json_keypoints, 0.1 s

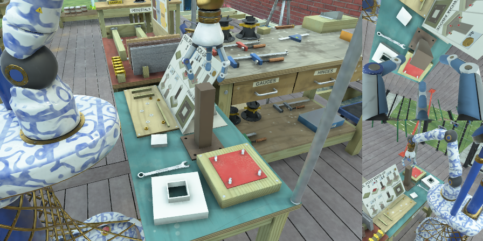R 506 17 1043, 0 0 -100, 100 0 0, 80, tips 0 -48 146, 41 24 147, -41 24 147. Base. Camera 224 -611 1349, 25 78 -57, 95 -31 -2
{"arm": {"points": [506.8, 17.4, 1163.0, 456.4, 17.3, 1043.3, 556.0, 17.7, 1042.8], "thumb": [0.0, -48.0, 146.3], "index": [41.2, 23.9, 146.6], "middle": [-41.5, 24.0, 146.7]}, "base": [0.0, 0.0, 0.000]}

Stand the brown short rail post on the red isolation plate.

{"arm": {"points": [506.8, 17.4, 1155.8, 456.2, 17.3, 1036.0, 556.3, 17.8, 1035.6], "thumb": [0.0, -48.5, 146.3], "index": [41.5, 24.2, 146.7], "middle": [-41.8, 24.2, 146.8]}, "base": [0.0, 0.1, 0.000]}
